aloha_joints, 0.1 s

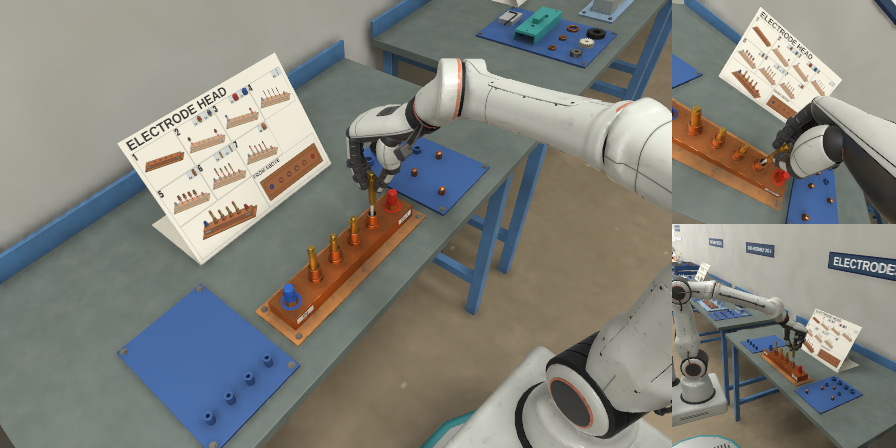R joints 14 -11 118 13 43 -47, 570 -49 161, 6 2 -100, 99 13 6, 4, tips 22 53 176, 34 78 178, 9 79 178, -14 61 79, -31 59 72. Torso joints 408. Base. Camera 46 449 826, 54 -41 -73, -66 -75 -7
[0.246, -0.190, 2.055, 0.220, 0.751, -0.817, 0.03, 0.022, 0.053, 0.176, 0.034, 0.078, 0.178, 0.009, 0.079, 0.178, -0.014, 0.061, 0.079, -0.031, 0.059, 0.072, 0.408, 0.000, 0.000, 0.000]

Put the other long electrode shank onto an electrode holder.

[0.244, -0.184, 2.075, 0.241, 0.723, -0.824, 0.00, 0.023, 0.063, 0.173, 0.033, 0.073, 0.177, 0.008, 0.073, 0.175, -0.014, 0.061, 0.079, -0.030, 0.058, 0.073, 0.408, 0.000, 0.000, 0.000]
